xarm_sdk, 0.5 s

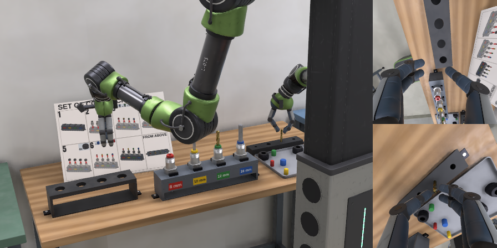R 604 -404 905, 0 -1 -100, -71 -71 0, 13, tips 0 -15 145, 12 15 146, -12 14 146. L 559 367 1057, -1 0 -100, 92 -39 0, 41, tips 0 29 145, 12 -28 147, -12 -29 147. Base. Camera -957 954 1690, 81 -47 -35, -51 -86 -3
right.set_servo_cartesian([604.1, -403.6, 905.1, 179.7, -0.2, -45.1])
right.set_gripper_position(84)
right.move_thumb(0.0, -14.7, 144.8)
right.move_index(11.5, 15.3, 145.9)
right.move_middle(-11.5, 14.4, 146.2)
left.set_servo_cartesian([559.0, 367.3, 1057.0, -179.7, 0.2, 67.1])
left.set_gripper_position(275)
left.move_thumb(0.0, 29.3, 145.0)
left.move_index(11.5, -28.3, 146.8)
left.move_middle(-11.5, -28.7, 146.6)
base.move(0.0, 0.0, 0.0)

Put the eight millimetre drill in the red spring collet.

right.set_servo_cartesian([604.6, -404.0, 897.3, 179.7, -0.3, -45.1])
right.move_thumb(0.0, -15.5, 145.1)
right.move_index(11.5, 14.4, 147.1)
right.move_middle(-11.5, 14.9, 146.5)
left.set_servo_cartesian([559.1, 367.1, 1057.1, -179.7, 0.2, 67.1])
left.set_gripper_position(277)
left.move_thumb(0.0, 29.4, 145.0)
left.move_index(11.5, -28.6, 146.9)
left.move_middle(-11.5, -29.7, 146.5)
base.move(-0.1, -0.1, 0.0)
